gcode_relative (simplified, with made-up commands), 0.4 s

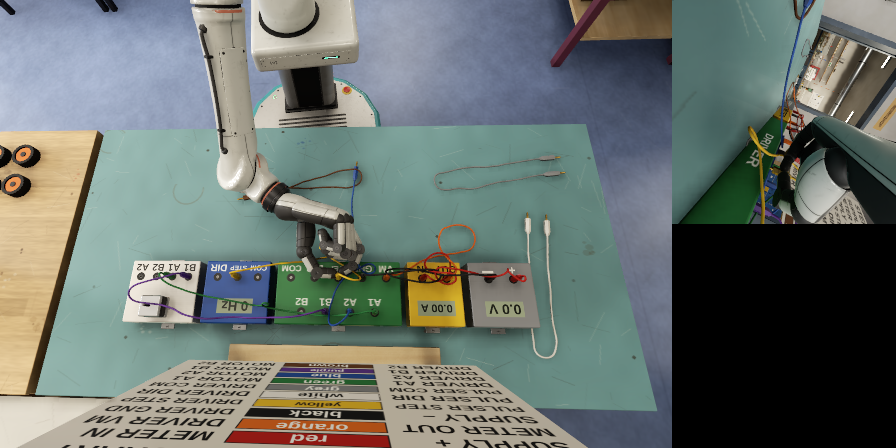R 814 83 78, 95 16 -27, -17 99 1, 0, tips 24 55 155, 27 78 157, 9 64 90, -14 61 80, -31 59 73. Base. Camera 933 100 774, -32 -2 -95, 8 100 -5

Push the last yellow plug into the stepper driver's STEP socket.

G91 G1 X-1.1 Y-0.8 Z-6.4
